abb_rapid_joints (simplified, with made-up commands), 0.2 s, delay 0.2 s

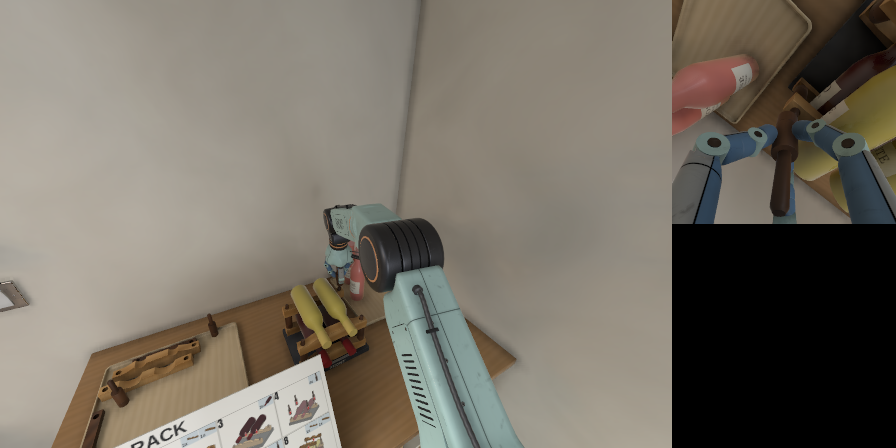R joints 12 42 65 -5 56 -110, 660 -155 202, 19 -12 -97, -16 97 -15, 18, tips 0 -15 145, 16 8 148, -15 10 148. Torso joints 321. Base. Camera 50 169 743, 80 -41 -44, -45 -89 0
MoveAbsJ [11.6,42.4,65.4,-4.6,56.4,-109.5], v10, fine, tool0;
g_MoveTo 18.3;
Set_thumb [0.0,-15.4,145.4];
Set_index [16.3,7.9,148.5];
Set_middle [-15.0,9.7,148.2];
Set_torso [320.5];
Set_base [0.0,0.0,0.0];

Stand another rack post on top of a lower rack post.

MoveAbsJ [13.1,45.1,60.1,0.5,62.3,-113.2], v150, fine, tool0;
g_MoveTo 3.3;
Set_thumb [0.0,-4.9,140.3];
Set_index [0.2,0.3,141.0];
Set_middle [1.5,0.8,139.5];
